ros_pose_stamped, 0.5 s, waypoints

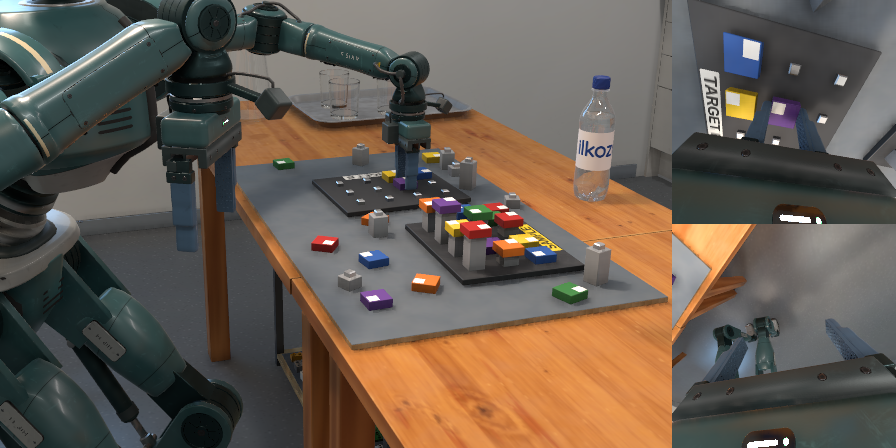R 355 -324 974, 0 0 -100, 0 -100 0, 110. L 460 462 778, 0 1 -100, 52 -85 0, 35. Base. Camera 678 -1183 1308, -20 92 -35, 98 21 0
right_pose: {position: {x: 0.3550, y: -0.3240, z: 0.9737}, orientation: {x: 1.000, y: 0.000, z: 0.000, w: 0.000}}
right_gripper: {position: 0.1100}
left_pose: {position: {x: 0.4603, y: 0.4620, z: 0.7780}, orientation: {x: -0.963, y: -0.271, z: -0.001, w: 0.003}}
left_gripper: {position: 0.0351}
base: {forward: 0.0000, left: 0.0000, turn_left: 0.000}

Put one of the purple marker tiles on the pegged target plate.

right_pose: {position: {x: 0.3549, y: -0.3241, z: 0.9737}, orientation: {x: 1.000, y: 0.000, z: 0.000, w: 0.000}}
left_pose: {position: {x: 0.4602, y: 0.4621, z: 0.7750}, orientation: {x: -0.963, y: -0.271, z: -0.001, w: 0.003}}
left_gripper: {position: 0.0491}
base: {forward: 0.0001, left: 0.0001, turn_left: 0.000}
